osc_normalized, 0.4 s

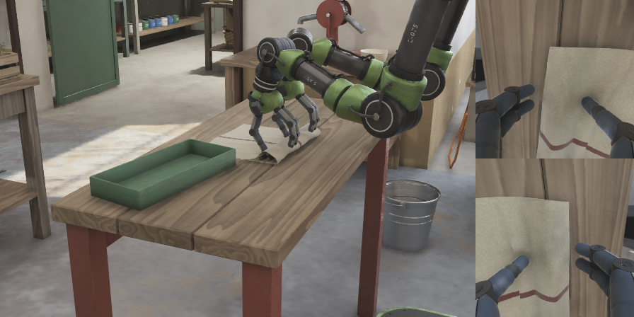R 472 -70 34, -34 0 -94, -94 -1 34, 63, tips 0 -44 145, 12 36 147, -12 36 147. L 472 79 33, -35 0 -94, 94 0 -35, 64, tips 0 46 146, 12 -35 147, -12 -35 147. Base. Camera -87 1468 511, 41 -85 -33, -90 -44 -1

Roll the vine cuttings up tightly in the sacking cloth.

[-0.042, 0.000, -0.046, -0.002, -0.344, -0.001, -0.02, 0.000, 0.013, 0.001, 0.000, 0.011, 0.000, 0.000, 0.009, 0.000, -0.038, -0.002, -0.046, -0.005, -0.351, 0.001, -0.11, 0.000, -0.018, -0.001, 0.000, 0.020, -0.003, 0.000, 0.022, -0.003, 0.000, 0.000, 0.000]
